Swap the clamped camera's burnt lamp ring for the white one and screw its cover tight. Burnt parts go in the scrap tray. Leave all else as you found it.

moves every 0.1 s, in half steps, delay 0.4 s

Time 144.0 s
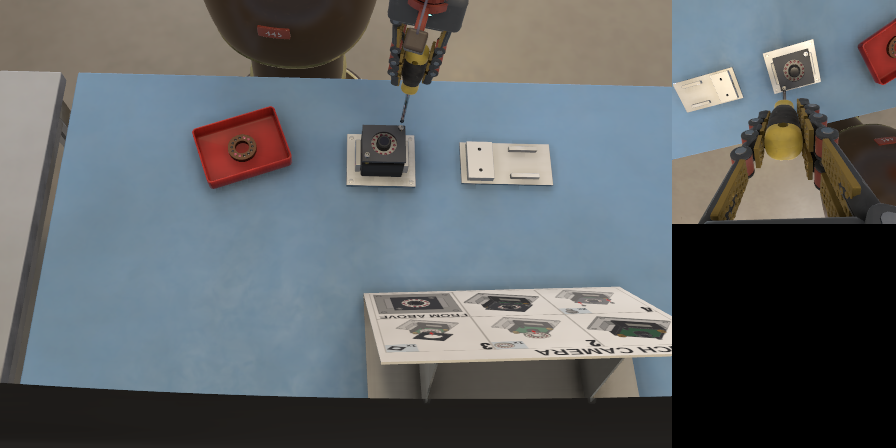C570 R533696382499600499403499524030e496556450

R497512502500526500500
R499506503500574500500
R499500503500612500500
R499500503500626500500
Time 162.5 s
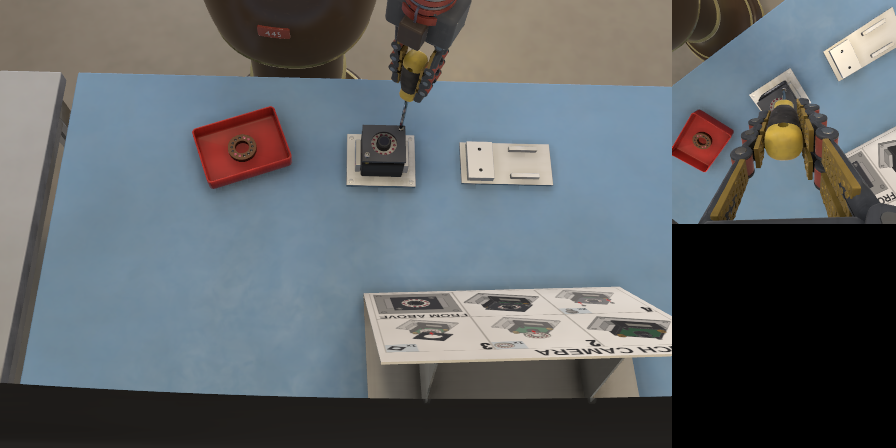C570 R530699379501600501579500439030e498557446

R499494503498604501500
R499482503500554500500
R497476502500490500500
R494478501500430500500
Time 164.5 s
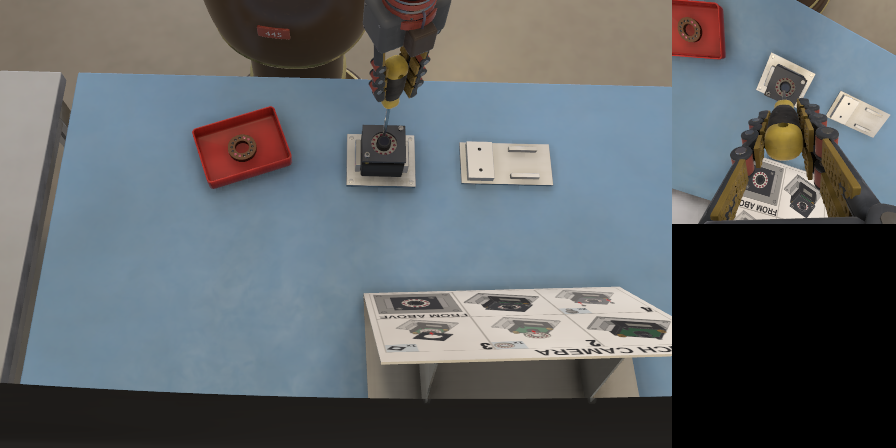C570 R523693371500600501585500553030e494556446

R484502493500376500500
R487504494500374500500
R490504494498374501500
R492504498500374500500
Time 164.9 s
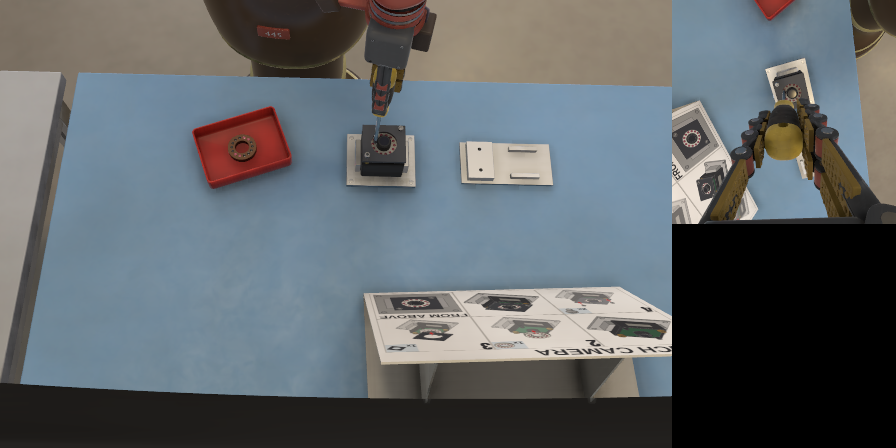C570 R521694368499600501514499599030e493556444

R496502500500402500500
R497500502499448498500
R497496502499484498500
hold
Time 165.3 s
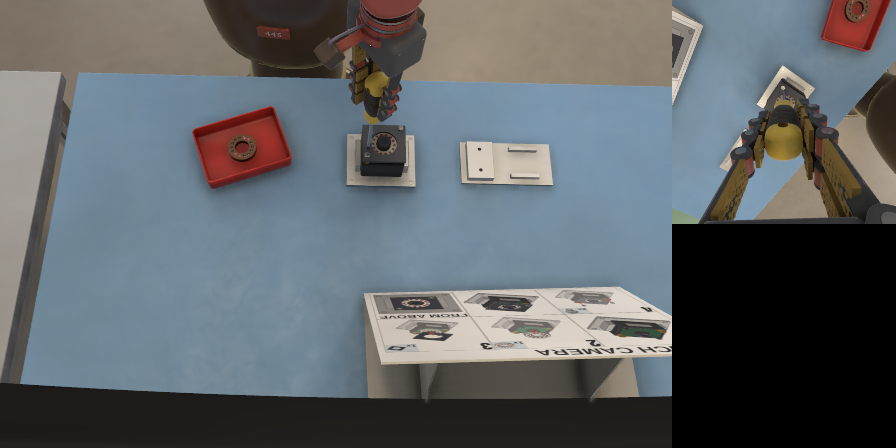C570 R519695368498600500433499574030e493557443

hold
R499500503
R501504502
R501510502
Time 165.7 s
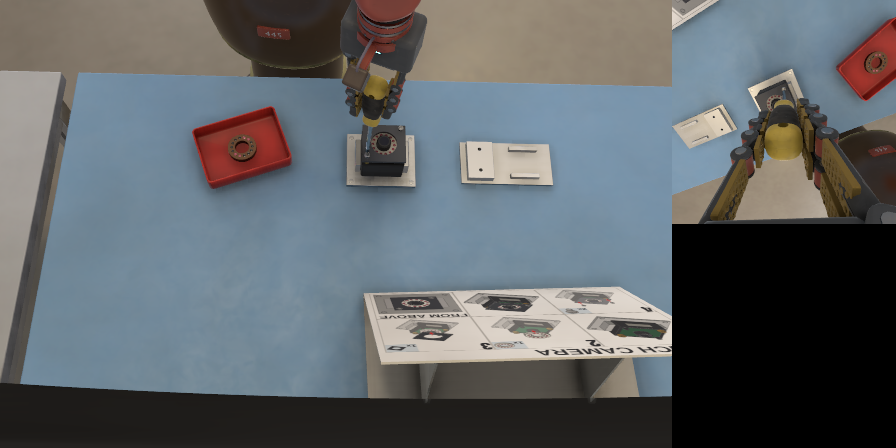C570 R519696368499600499407499538030e493557442

R499512503500508500500
R498508504500548500500
R498502504500596500500
R498500504500624500500
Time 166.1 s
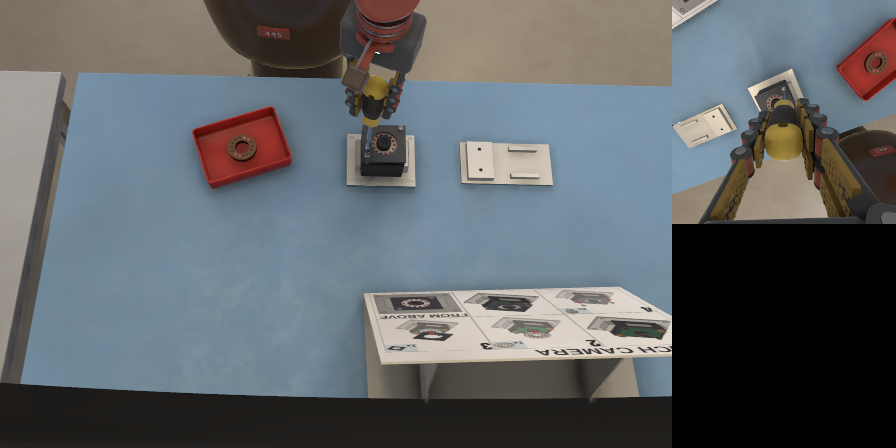C570 R519697368499600499407499538030e493557442

R498500501500630500500
R498500501500630500500
R497500502500630500500
R497500502500630500500
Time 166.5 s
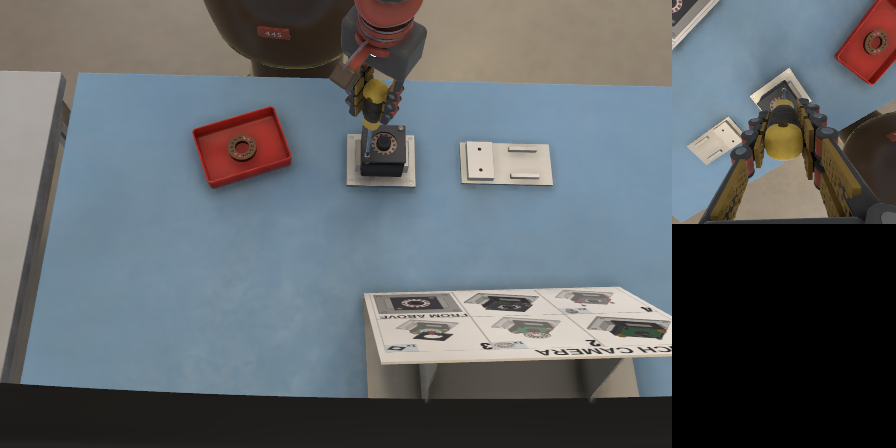C570 R519698368499600500424499564030e494558441

R497500502499630498500
R497500502500630500500
R495500503500630500500
R495500503500630500500
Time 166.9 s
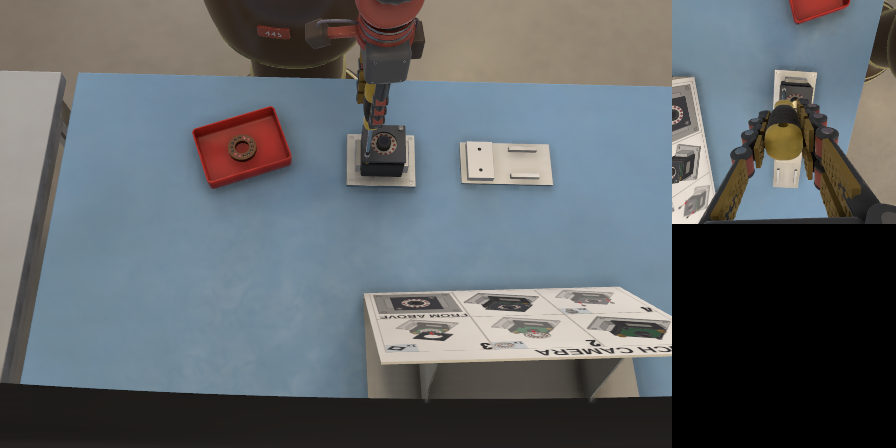C570 R519699366499600501502499600030e494558440

R496500505498630501500
R496500505498630501500
R496500505498630501500
R495500503500630500500
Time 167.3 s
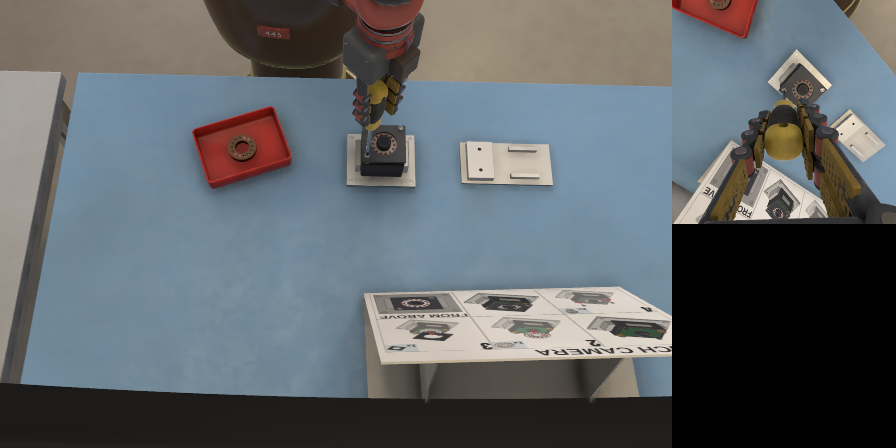C570 R517699365500600502579499561030e494558440

R495500503500630500500
R496500505500630500500
R497500506498630501500
R497500506499630503500
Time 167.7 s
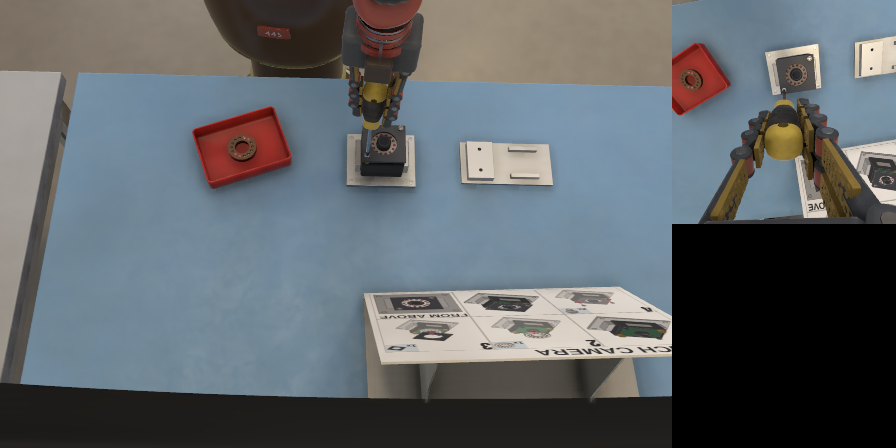C570 R516699366501600501597499476030e494558440

R498500504501630502500
R498500504501630502500
R498498504500622500500
R497490506500580500500
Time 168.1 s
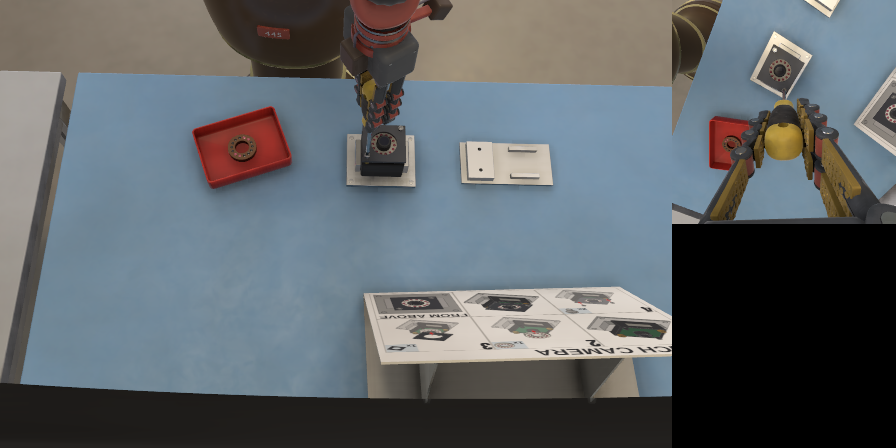C570 R515699367502600500542499409030e493558440

R498480504500526500500
R498480504501456502500
R498488501501404502500
R498496501500378500500
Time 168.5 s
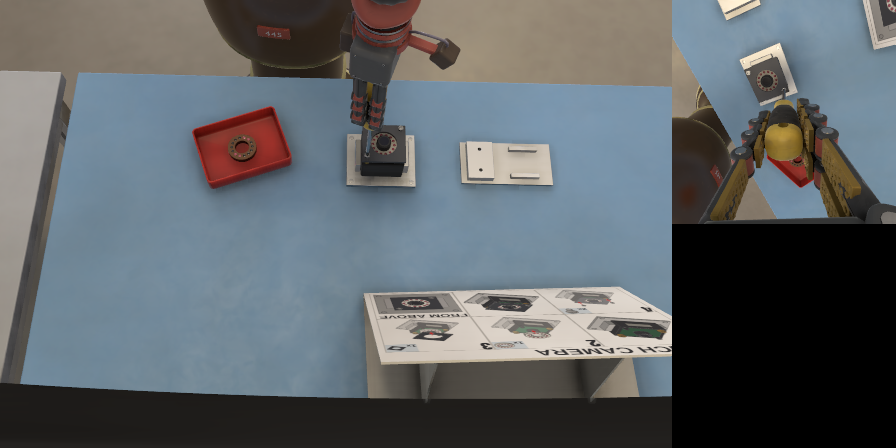C570 R516699369501600499457500410030e493558441

R498496501500374500500
R497496502499372498500
R497496502500372500500
R497496502500372500500
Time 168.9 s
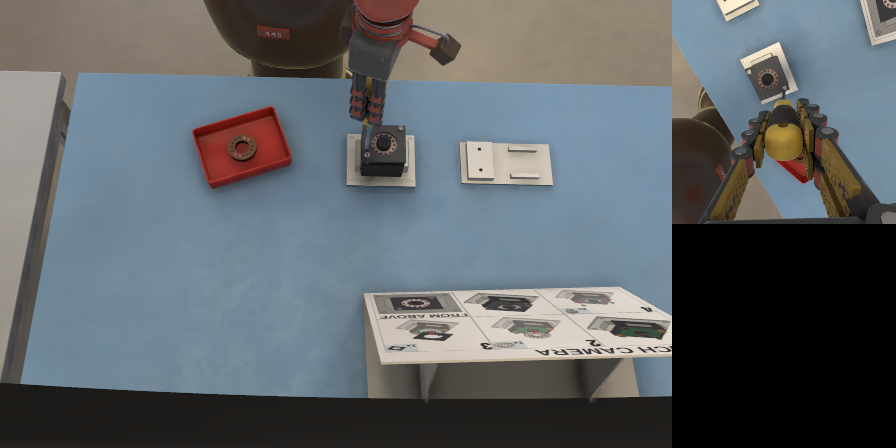C570 R516696369500600500473500404030e493557442

R498496501500372500500
R499498503500372500500
R500496500500372500500
R499496503500372500500
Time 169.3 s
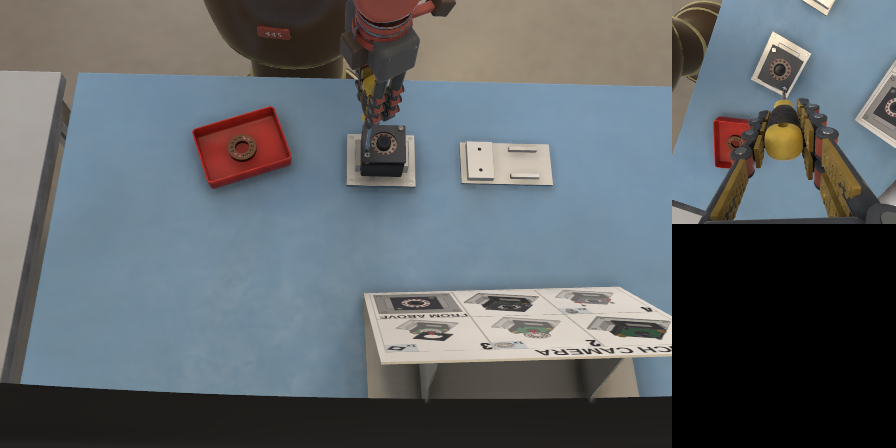C570 R515696367501600500558499418030e493557442

R499496503500370500500
R499498503500370500500
R499496503500372500500
R499496503500372500500
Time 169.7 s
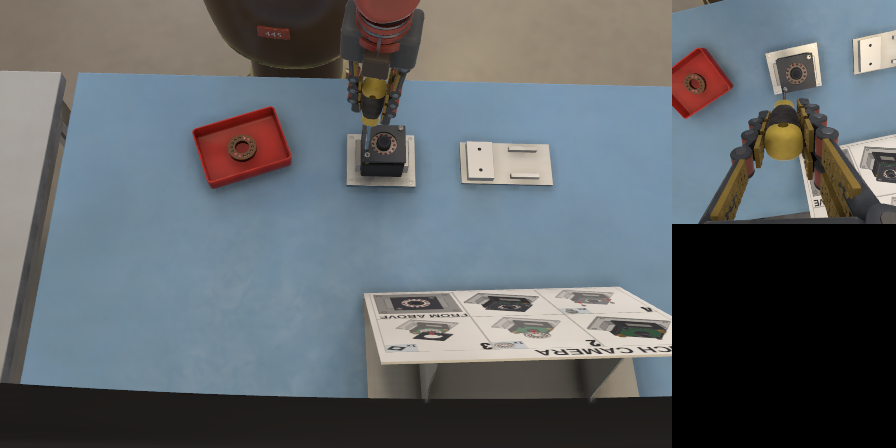C570 R516696366500600501600500493030e493557442

R499496503500372500500
R499496503500372500500
R499496503500372500500
R498496504500370500500
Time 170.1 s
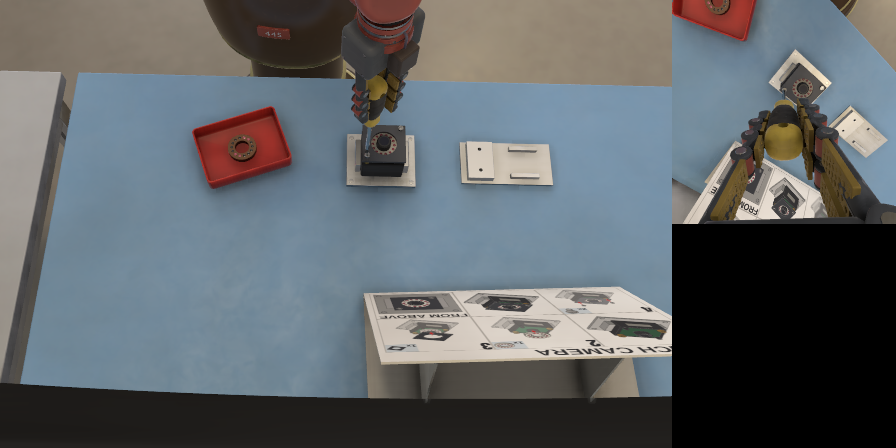C570 R517696365500600501567499574030e493557442

R498496504500370500500
R498496504499372498500
R498496504499380498500
R498496504500422500500
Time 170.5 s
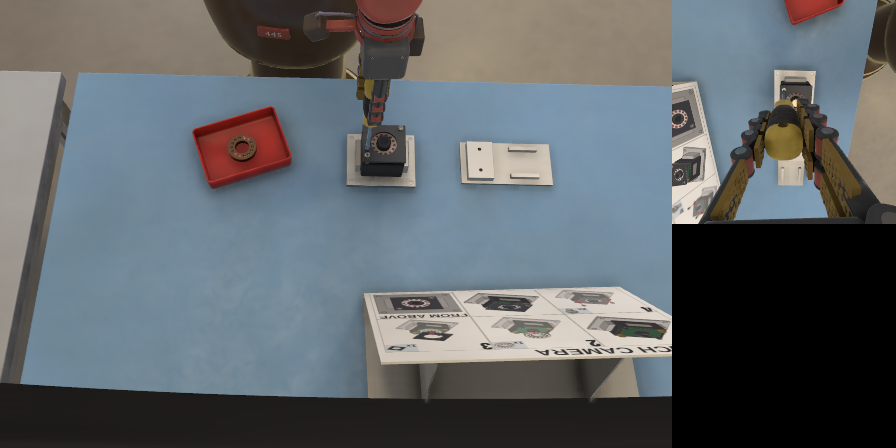C570 R519696366499600501485499599030e493557442

R498496504500466500500
hold
hold
hold
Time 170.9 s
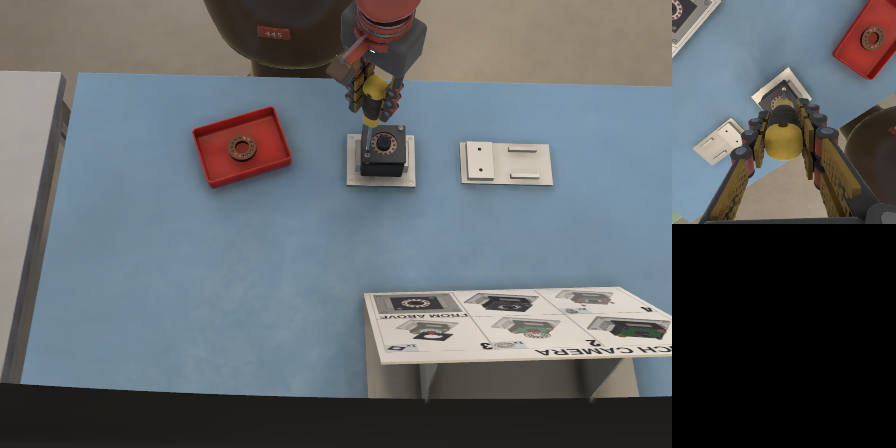C570 R519696368499600499414500552030e493557442

R499508503
R499516503500508500500
R501514502500550500500
R500502500500596500500
R499500503500622500500
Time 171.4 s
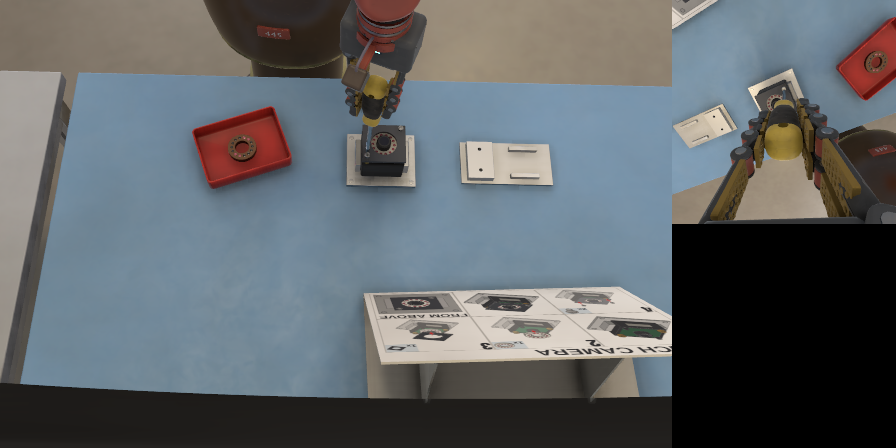C570 R519696368499600499408499538030e493557442

R497500502499628498500
R497500502499630498500
R498500501500630500500
R498500501500630500500
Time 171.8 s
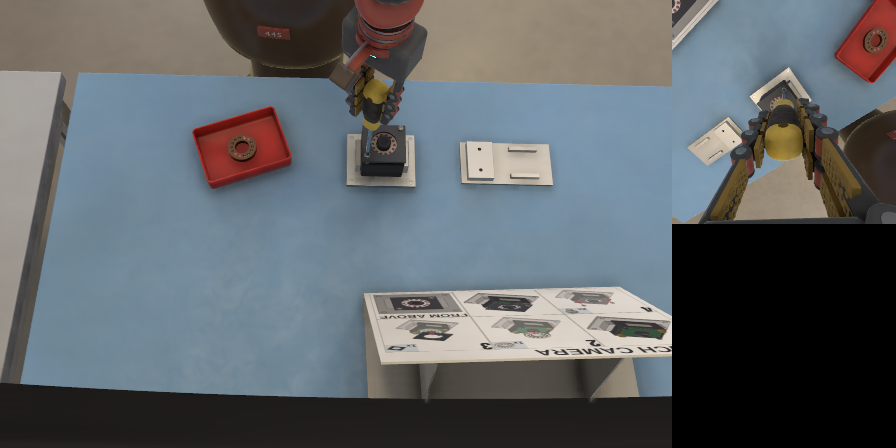C570 R519699368499600500424499565030e494558440

R498500501500630500500
R497500502500630500500
R498500504500630500500
R496500505498630501500
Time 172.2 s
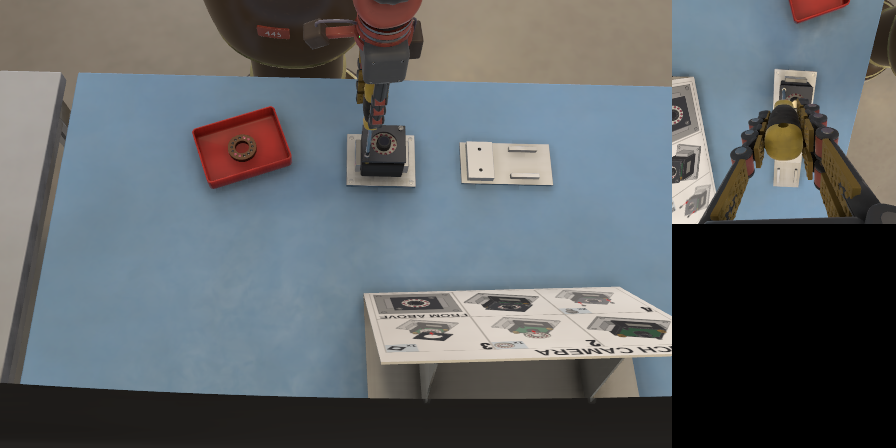C570 R519699366499600501503499600030e494558440

R496500505498630501500
R496500505500630500500
R496500505500630500500
R496500505500630500500
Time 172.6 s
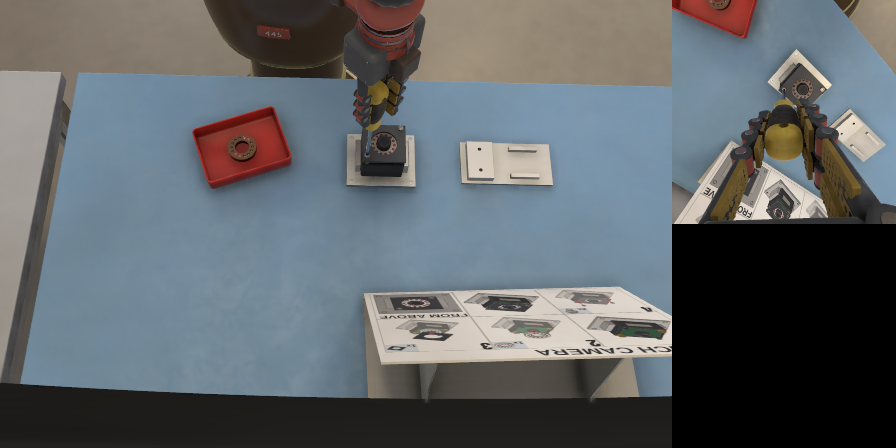C570 R518699365500600502580499560030e494558440

R497500506500630500500
R497500506500630500500
R497500506500630500500
R496500505500630500500
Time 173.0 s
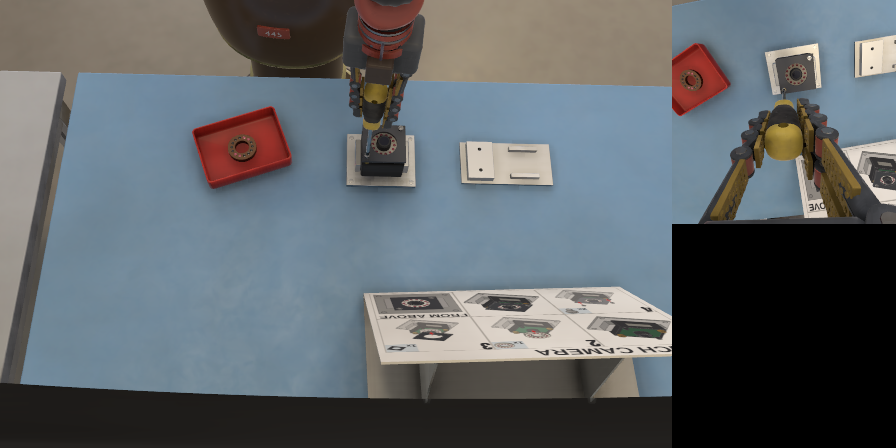C570 R516699366500600501597500475030e494558440

R496500505500630500500
R499500505500630500500
R499498505500622500500
R499488505500580500500
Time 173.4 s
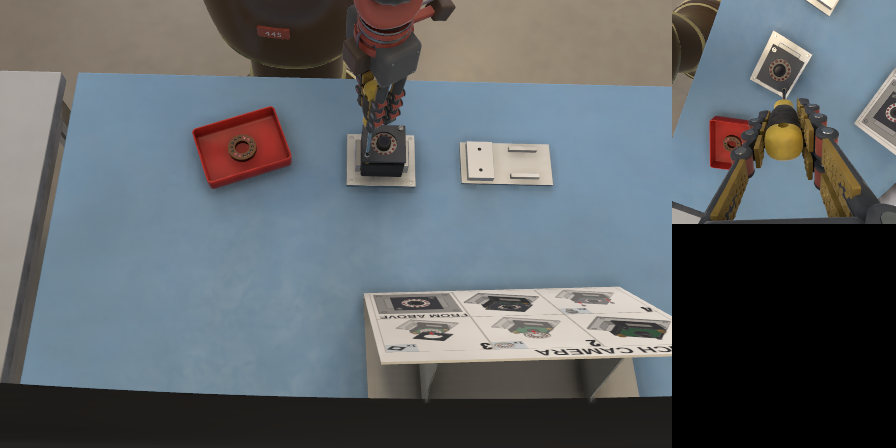C570 R515699367501600500541499409030e494558440

R498480504500526500500
R499480503500456500500
R498488501500404500500
R498496501500378500500
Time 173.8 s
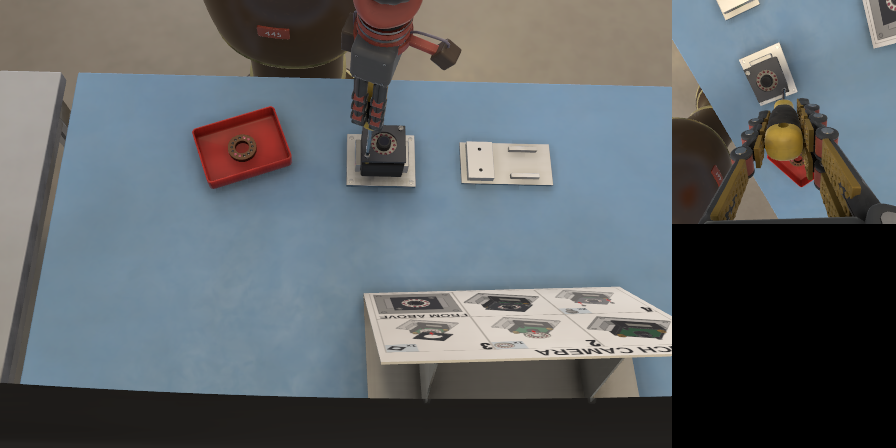C570 R516699369500600499456499410030e494558440

R498498501502372499500
R498498501502372499500
R498496501500372500500
R497496502499372498500
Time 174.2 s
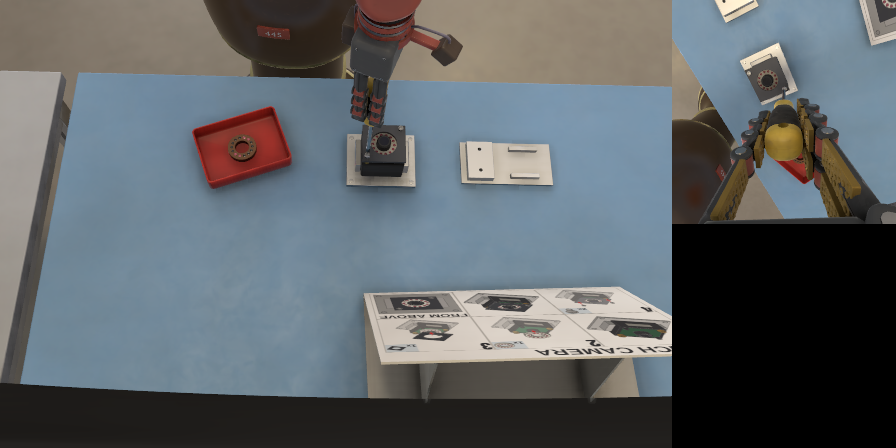C570 R516696369500600499473499404030e493557442

R498496504500372500500
R499496503500372500500
R501496502500370500500
R498496501500370500500
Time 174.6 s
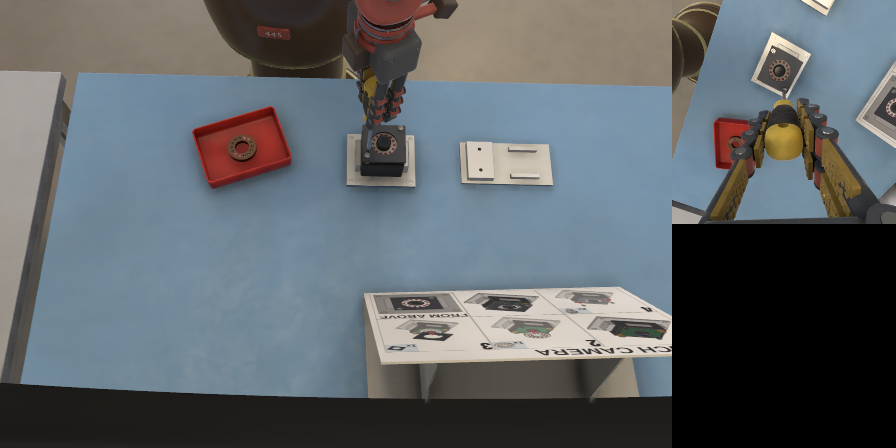C570 R516697367501600500557500418030e493558441

R497496502500372500500
R498496504500372500500
R499496503500372500500
R499496503500372500500
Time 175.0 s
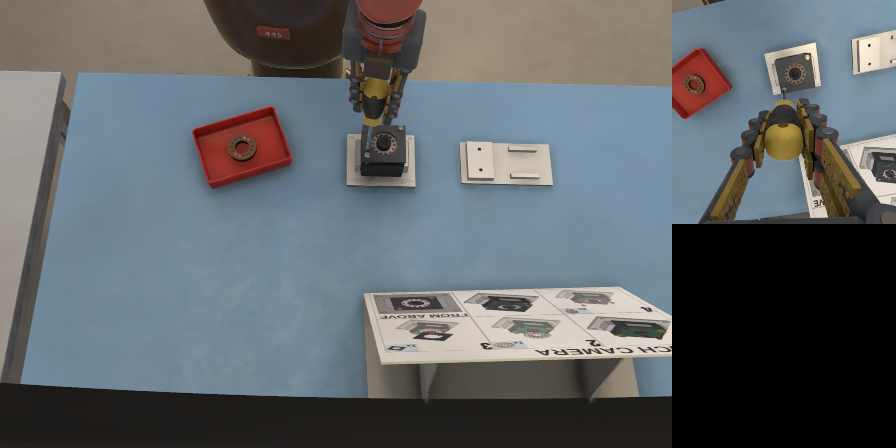C570 R516697366500600501600500493030e493557442

R499496503500372500500
R498496504500370500500
R498496504500370500500
R498496504500372500500
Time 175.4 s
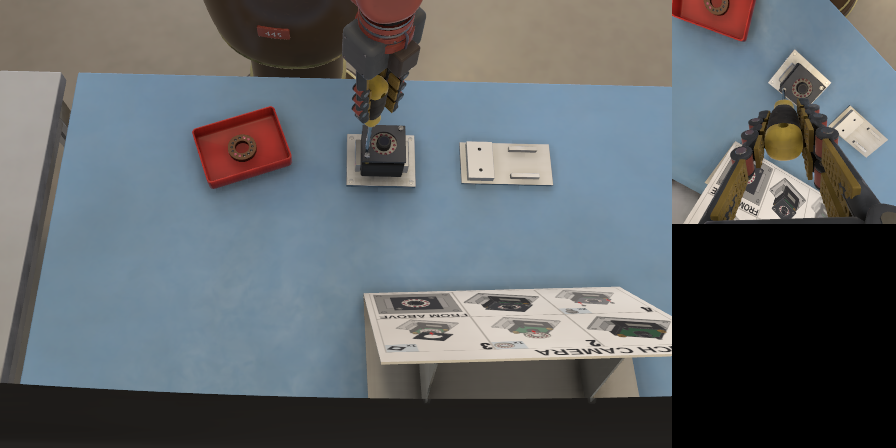C570 R518696365499600501568499574030e493557442

R499496503499372498500
R499496503499372498500
R498496504500380500500
R497498502500420500500
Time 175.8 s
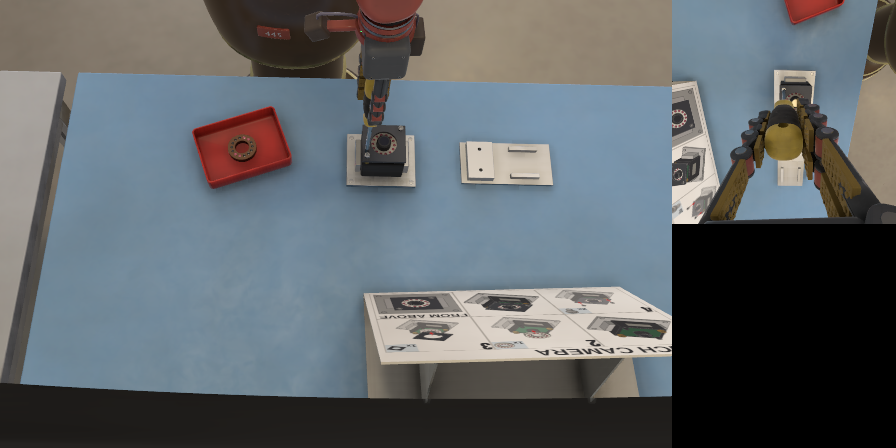C570 R519696366499600501485499599030e493557442

R497498502500466500500
hold
hold
R499494503500500500500
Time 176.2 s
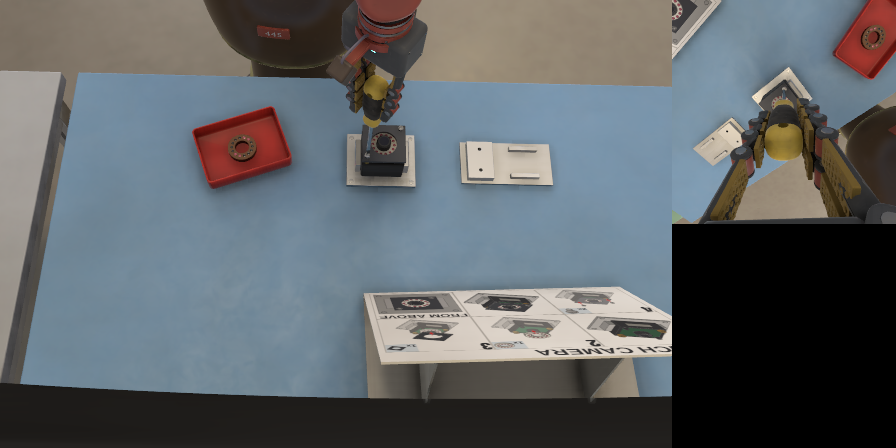C570 R519696368499600499415499552030e493557442

hold
R499496503
R499504503
R499514503
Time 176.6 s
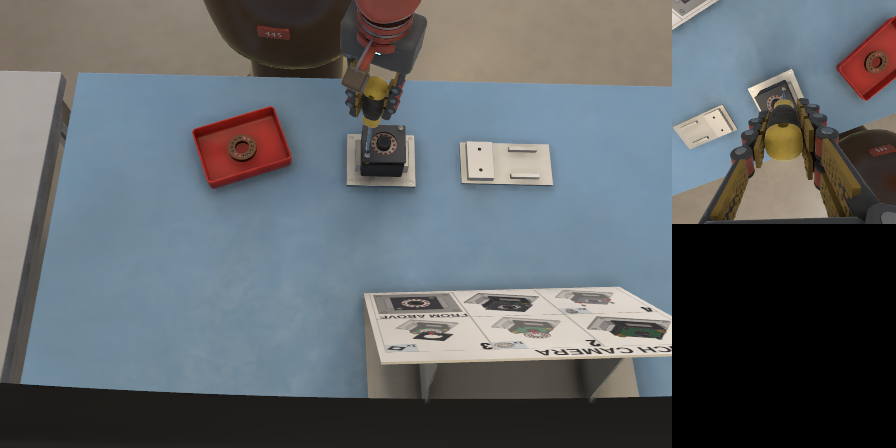C570 R519697368499600499408499539030e493557442

R499516503500526500500
R499508503500574500500
R499500503499612498500
R498500504499626498500
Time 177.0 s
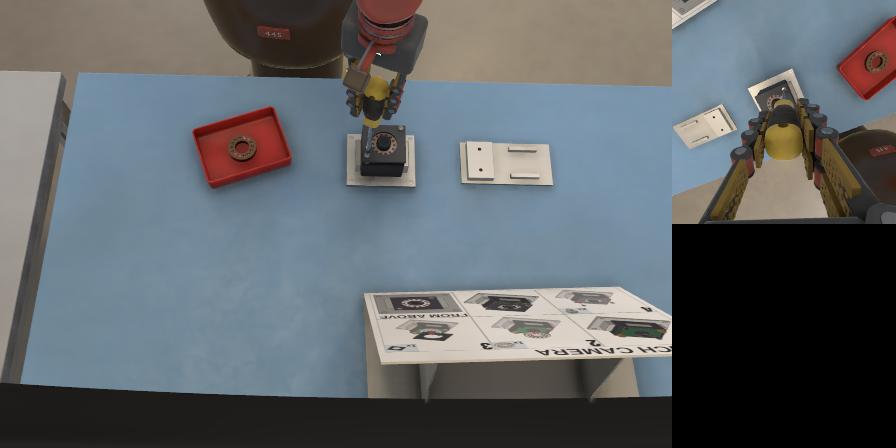C570 R519697368499600500408499538030e493558442

R498500501499630498500
R498500501500630500500
R498500501500630500500
R497500502500630500500
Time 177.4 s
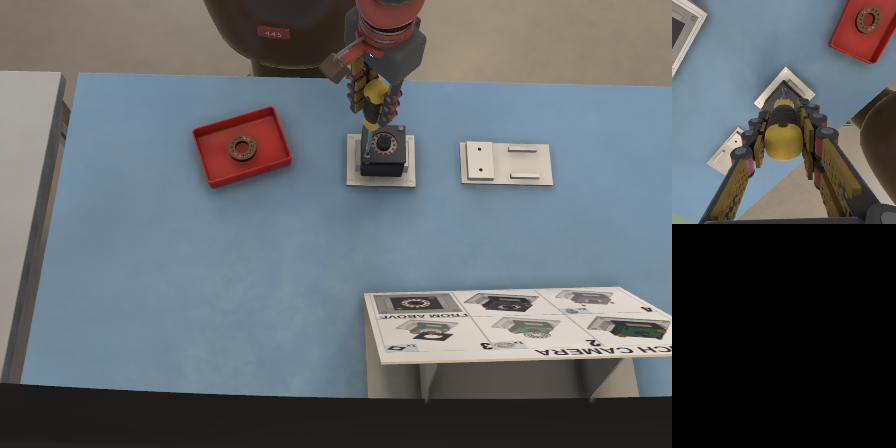C570 R519699367499600500440499580030e494558440

R495500503499630498500
R495500503499630498500
R496500505499630498500
R496500505500630500500
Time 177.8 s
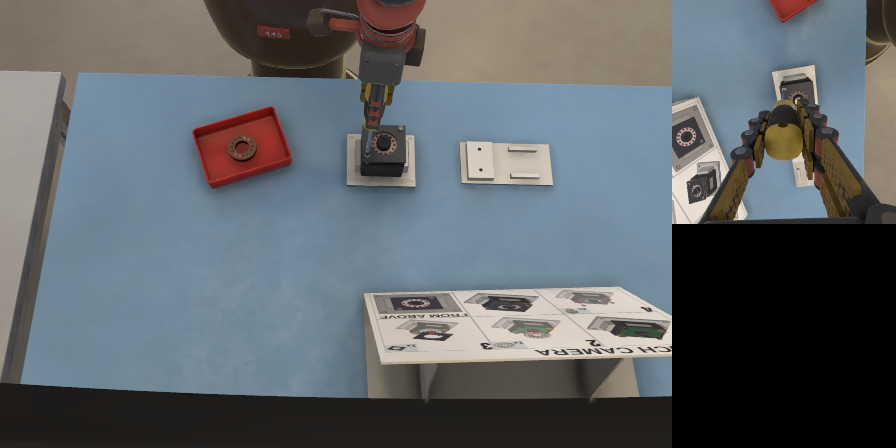C570 R519699366499600501525499597030e494558440

R496500505500630500500
R496500505500630500500
R496500505500630500500
R496500505500630500500
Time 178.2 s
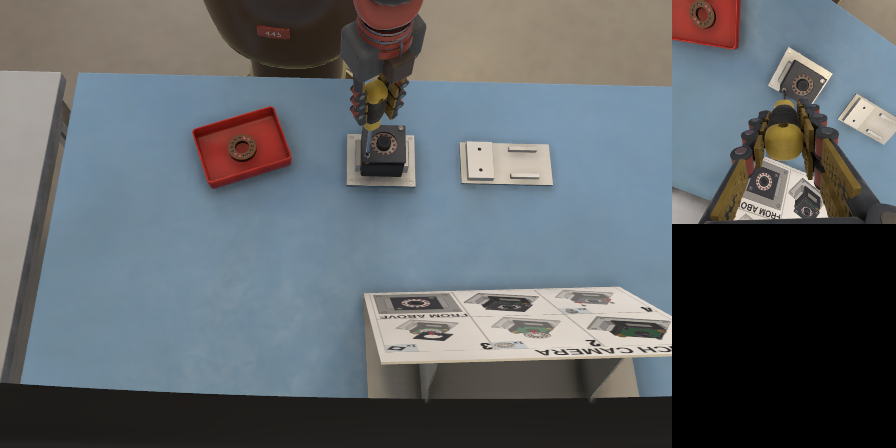C570 R517699365500600501591499541030e494558440

R498500504500630500500
R499500505500630500500
R499500505500630500500
R499500505500630500500
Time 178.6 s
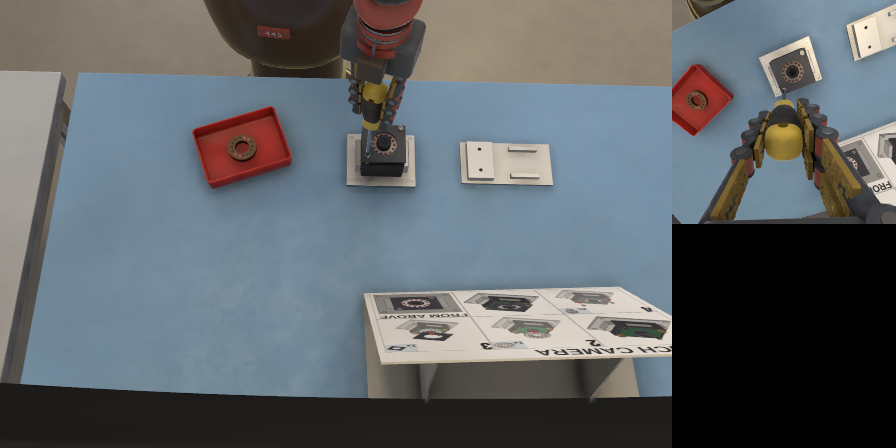C570 R516699366501600500589499454030e494558440

R499500505499630498500
R499500505499630498500
R498494504499602498500
R499484503500554500500
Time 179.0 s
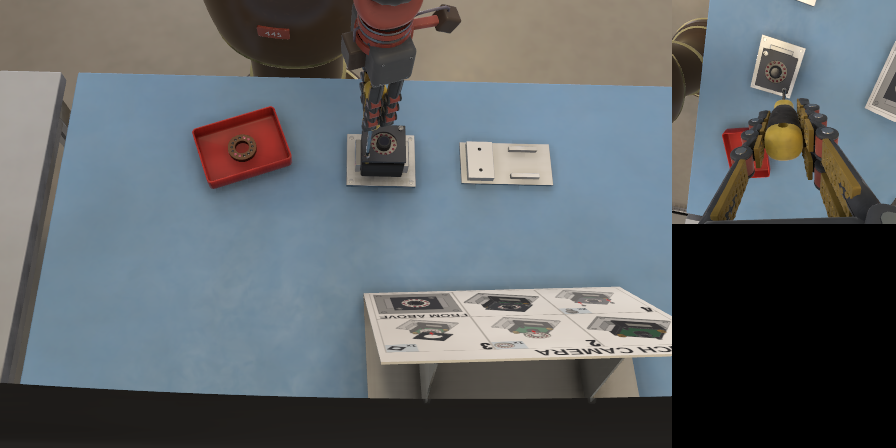C570 R516699368501600500520499402030e494558440

R499478503500490500500
R499482503500428500500
R496492505502388499500
R497498502502374499500
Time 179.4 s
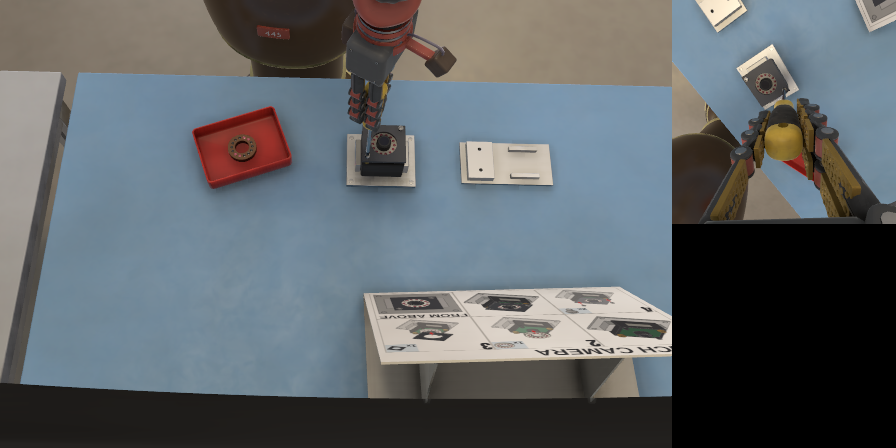C570 R516699369500600499446499416030e494558441

R497498499500372500500
R497498499500372500500
R498496501500372500500
R498496504500372500500
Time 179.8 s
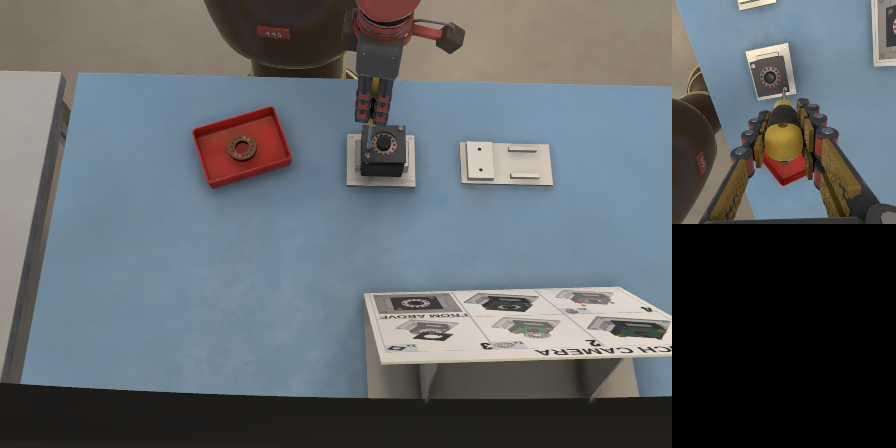C570 R516696369501600500494500400030e493557442

R499496503499370498500
R499496503500370500500
R498496501500372500500
R498496501500372500500
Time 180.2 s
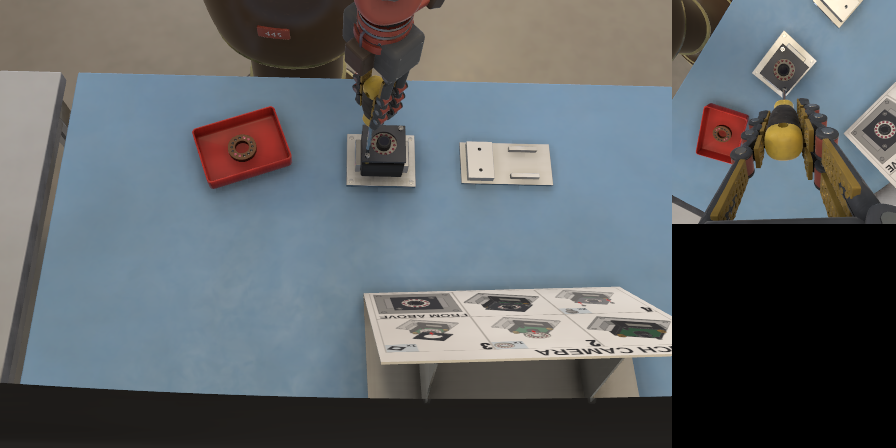C570 R515697367501600501574500433030e493558441

R498496501500372500500
R499496503500370500500
R499496503500370500500
R498498504500372500500
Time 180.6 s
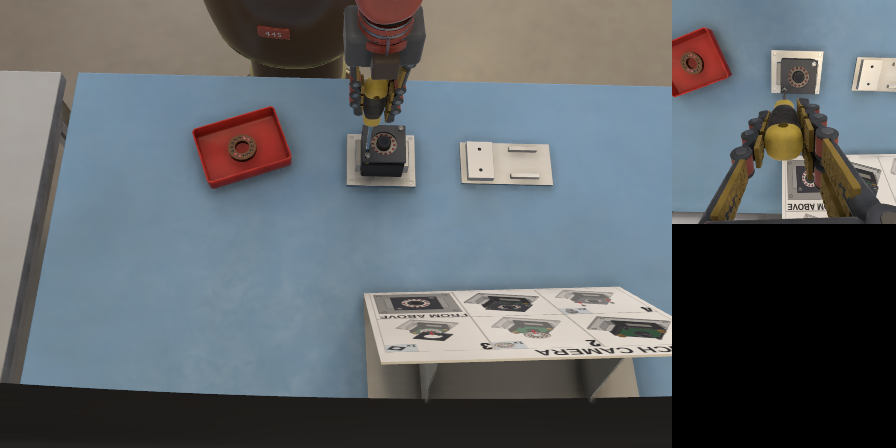C570 R517697366500600501599500516030e493558441

R498496504500372500500
R498496504500372500500
R499496503499370498500
R499496503499370498500
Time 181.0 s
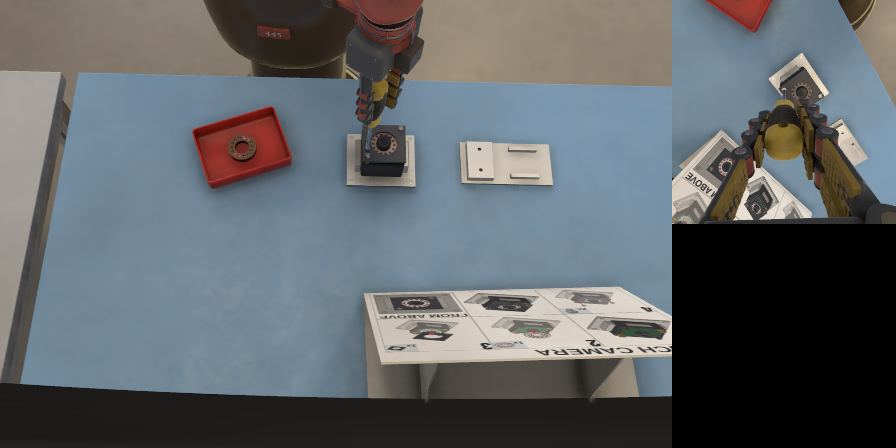C570 R518697365499600501549499587030e493558441

R499496503500370500500
R498496504500372500500
R498496504500398500500
R498496504500446500500
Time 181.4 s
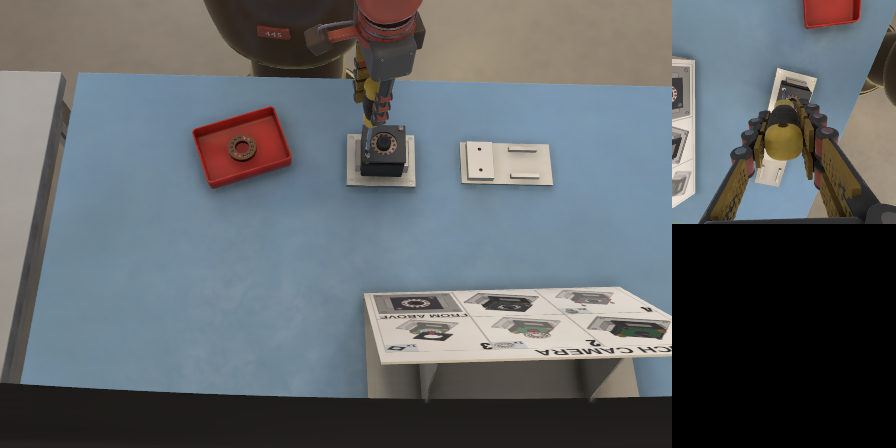C570 R519697367499600500463499593030e493557442

hold
R499496503500498500500
hold
hold
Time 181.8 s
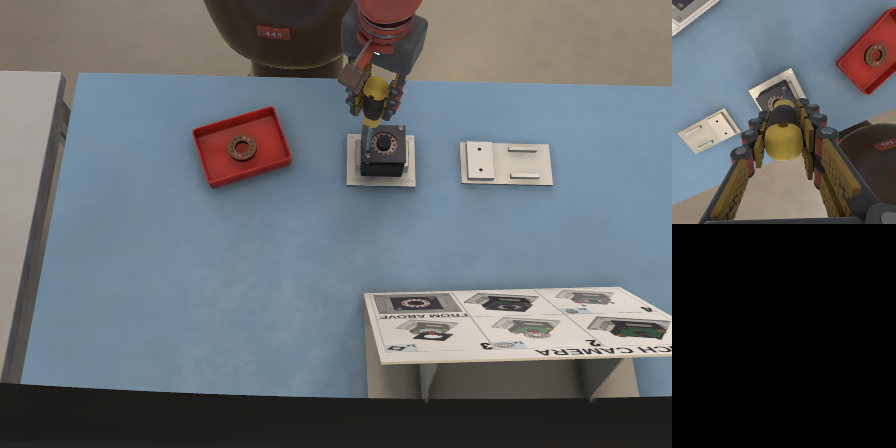C570 R519697368499600500408499540030e493557442

R498508501
R498516501499508498500
R498514501500550500500
R498502501500596500500
R498500501498622501500
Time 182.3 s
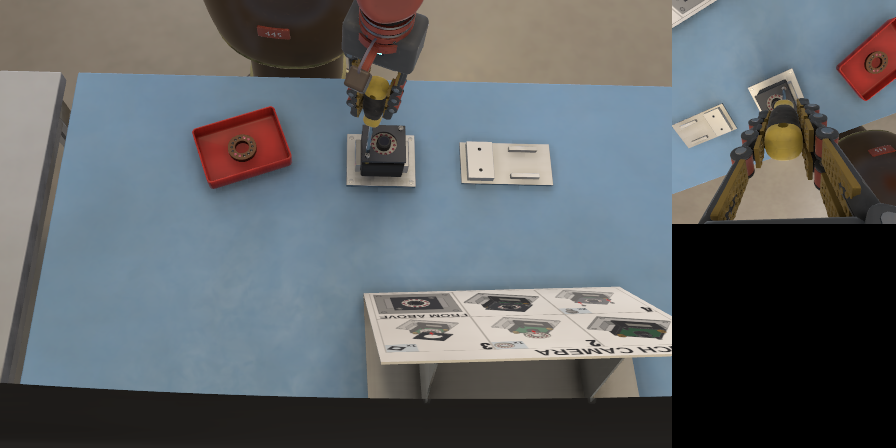C570 R519697368499600500407499538030e493557442

R498500501497628499500
R496500500499630498500
R496500500499630498500
R496500500500630500500
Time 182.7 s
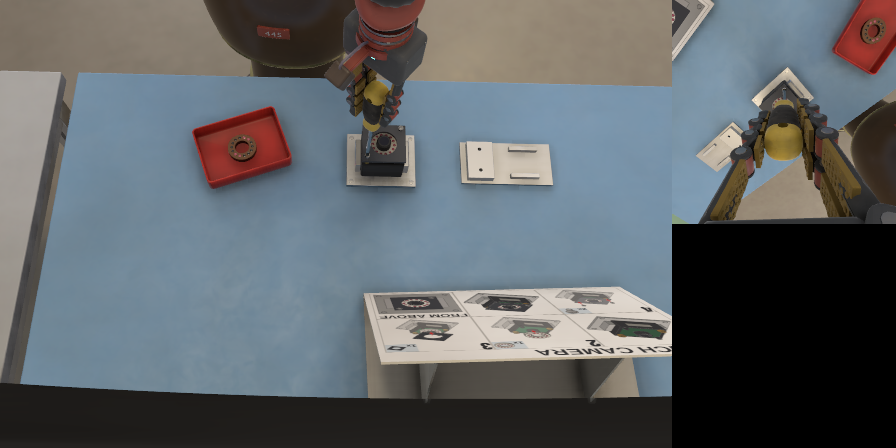C570 R519699367499600500431499573030e494558440

R497500502498630501500
R497500502498630501500
R495500503498630501500
R495500503498630501500
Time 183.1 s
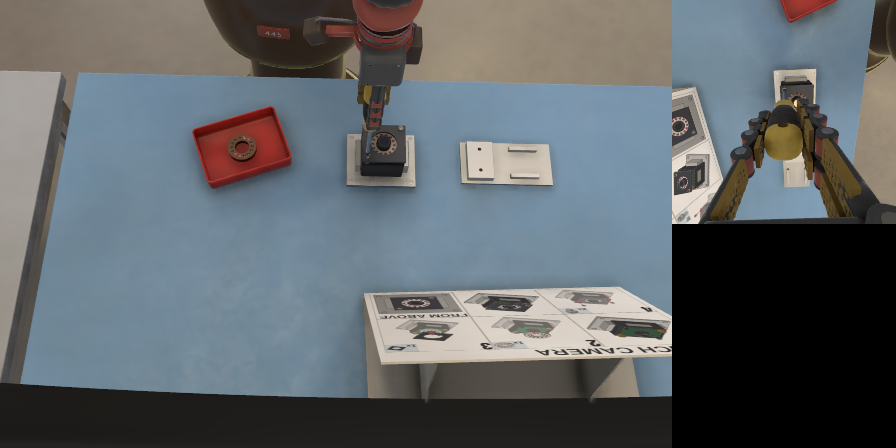C570 R519699365499600501513499599030e494559439

R495500503498630501500
R496500505498630501500
R496500505498630501500
R496500505498630501500
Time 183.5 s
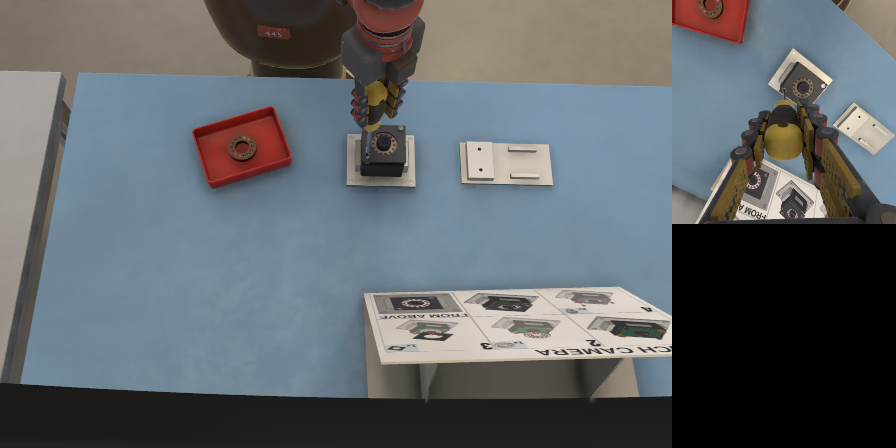C570 R517699365500600502586499551030e494559439

R498500504498630501500
R499500505498630501500
R499500505498628501500
R499500505498628501500
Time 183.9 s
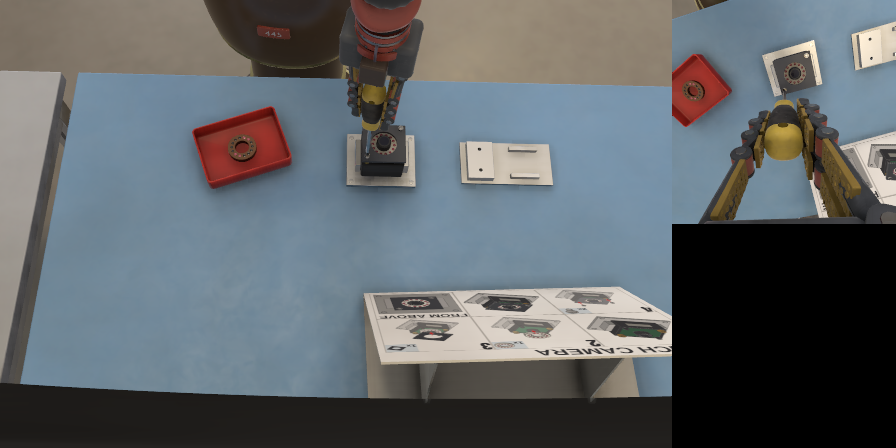C570 R515699366501600501594499465030e494559439

R498500504498630501500
R499500503498630501500
R499498503498622501500
R499490503498580501500
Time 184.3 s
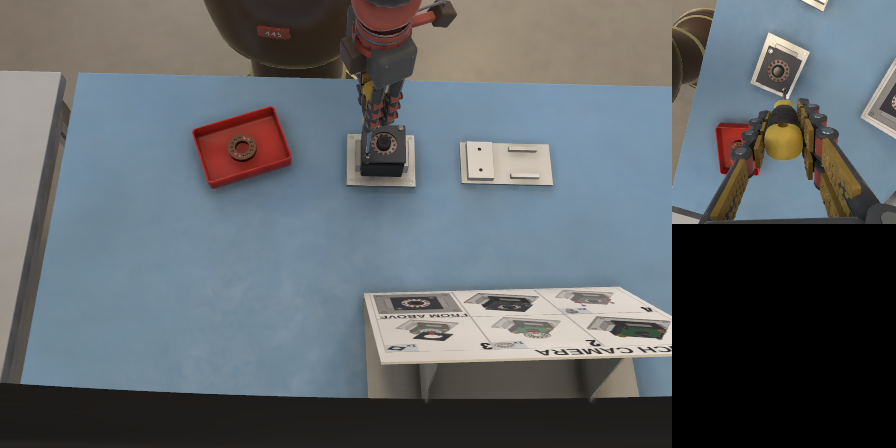C570 R515699367501600500532500405030e494558440

R498480504498526501500
R498480504499458498500
R498486504500406500500
R497496502500378500500
